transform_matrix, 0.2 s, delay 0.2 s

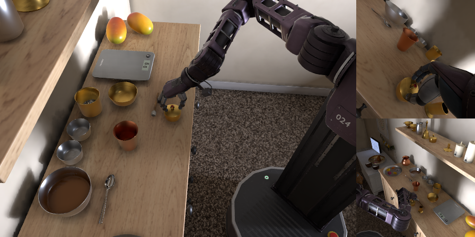R 313 -441 848, 1 -2 -100, 82 -57 2, 35, tips 13 16 105, 20 62 105, 5 64 105, -8 35 49, -19 34 44. Camera 692 42 1553, -40 -48 -78, -77 64 0
matrix: 0.574 0.819 0.014 0.313 0.819 -0.574 -0.016 -0.441 -0.005 0.020 -1.000 0.848; gripper: 0.035; thumb: 0.013 0.016 0.105; index: 0.020 0.062 0.105; middle: 0.005 0.064 0.105; ring: -0.008 0.035 0.049; little: -0.019 0.034 0.044

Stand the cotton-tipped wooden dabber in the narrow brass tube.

matrix: 0.574 0.819 0.014 0.313 0.819 -0.574 -0.017 -0.442 -0.006 0.021 -1.000 0.863; gripper: 0.044; thumb: 0.013 0.011 0.105; index: 0.020 0.067 0.105; middle: 0.005 0.068 0.105; ring: -0.008 0.034 0.055; little: -0.018 0.033 0.049
